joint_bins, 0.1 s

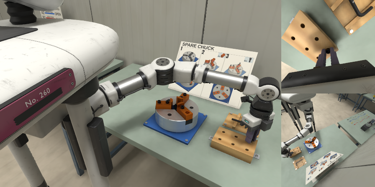R joints 33 99 98 65 78 86 -142, 508 -585 905, -1 0 -100, 71 -71 0, 15. Torso joints 609. Base. Camera -150 -406 1463, 79 33 -52, 36 -93 -4

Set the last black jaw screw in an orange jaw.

128 132 126 127 126 132 129 0 128 128 128 128
